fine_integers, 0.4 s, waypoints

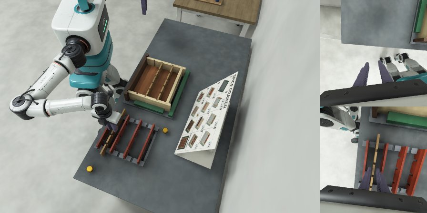R 223 -495 74, 0 0 -100, 95 -32 0, 20. L 331 301 196, 0 0 -100, -9 -100 0, 34. Base. Camera 483 -911 1021, -2 50 -86, 100 4 0
22334,-49540,7367,-25475,-18379,3,1988,33096,30084,19575,31349,-1381,19,3437,0,0,0

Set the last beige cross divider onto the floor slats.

22453,-49536,4328,-25475,-18380,3,1988,33097,30078,19573,31349,-1382,17,3437,2,-5,-1
